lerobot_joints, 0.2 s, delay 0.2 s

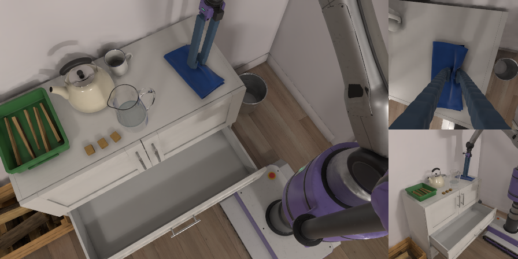R joints -3 48 98 21 36 -19, 752 128 885, -2 21 -98, 9 -97 -21, 20. Torso joints 255. Camera 94 528 2021, 32 -19 -93, -50 -87 1
{"j1.pos": -3.4, "j2.pos": 48.0, "j3.pos": 98.2, "j4.pos": 20.6, "j5.pos": 36.0, "j6.pos": -18.9, "grip.pos": 10, "t1.pos": 255.0}

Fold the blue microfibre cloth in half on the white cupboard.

{"j1.pos": 4.3, "j2.pos": 50.8, "j3.pos": 96.7, "j4.pos": 38.3, "j5.pos": 44.0, "j6.pos": -40.3, "grip.pos": 10, "t1.pos": 255.0}
